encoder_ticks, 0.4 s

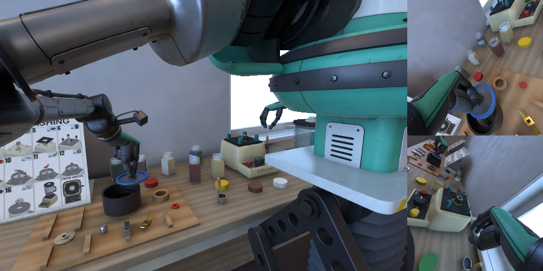R joints -61 139 14 77 -148 -45 -119, 540 -271 150, 12 24 -96, 42 87 26, 10, tips 15 35 124, 21 59 125, 4 60 125, -12 60 122, -27 62 109. L joints -40 63 28 119 76 -50 -20, 365 366 110, 0 0 -100, -87 50 0, 0, tips 15 -39 124, 17 -53 125, 7 -45 63, -10 -42 56, -22 -41 51. Torso joints 338. Base. Camera -214 372 343, 90 -36 -24, -38 -92 -3
1349,3633,2210,2927,365,1533,690,10,15,35,124,21,59,125,4,60,125,-12,60,122,-27,62,109,1592,2765,2366,3407,2915,1481,1821,0,15,-39,124,17,-53,125,7,-45,63,-10,-42,56,-22,-41,51,338,0,0,2048

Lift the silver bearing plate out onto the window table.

1347,3633,2210,2925,365,1533,689,10,15,35,124,21,59,125,4,59,125,-12,60,122,-27,61,109,1613,2803,2312,3438,2865,1511,1907,0,17,-56,118,19,-37,118,7,-45,63,-10,-42,56,-21,-41,51,339,0,0,2048
